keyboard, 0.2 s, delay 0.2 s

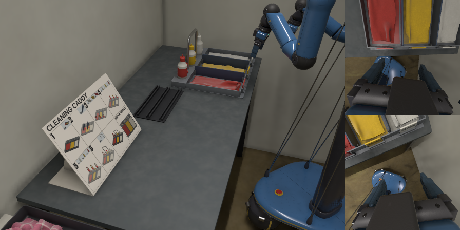R 632 681 1728, -14 98 17, 50 -8 86, 94. L 444 678 1612, -14 97 18, 50 -9 86, 94. Base. Camera 1708, 0 56 83, 100 0 0

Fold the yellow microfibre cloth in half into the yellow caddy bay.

B -12 -11 0.0
